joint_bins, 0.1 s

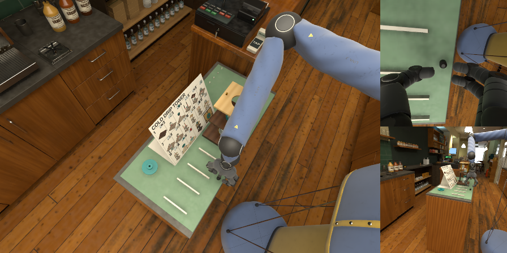R joints 89 14 -126 113 -56 -11 5, 535 11 903, -7 1 -100, -100 0 7, 36, tips 0 -30 159, 15 28 160, -15 28 160. Torso joints 928. Base. Camera 583 354 1910, 21 -43 -88, -83 -56 8

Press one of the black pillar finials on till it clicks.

126 128 127 126 129 128 127 60 128 128 128 128 128 128 128 128 128 128 128 128 128
